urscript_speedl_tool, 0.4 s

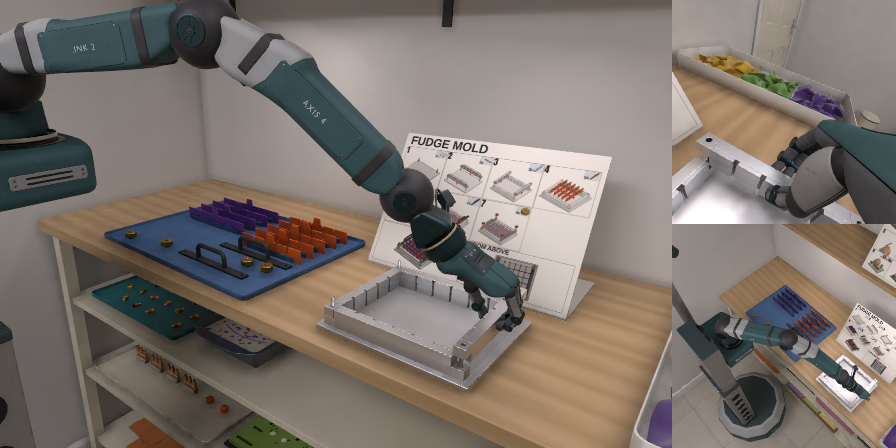R 239 394 717, 21 92 32, 76 5 -64, 14, tips 14 33 124, 23 62 125, 7 62 125. Base. Camera 1309, 0 33 95, 100 0 0

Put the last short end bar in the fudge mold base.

speedl(in_tool([-0.003, 0.001, 0.017, -0.08, -0.01, -0.12]), a=5)
rq_move(254)
set_thumb([0.000, 0.000, 0.000])
set_index([0.000, 0.000, 0.000])
set_middle([0.000, 0.000, 0.000])
set_base([0.000, 0.000, 0.000])
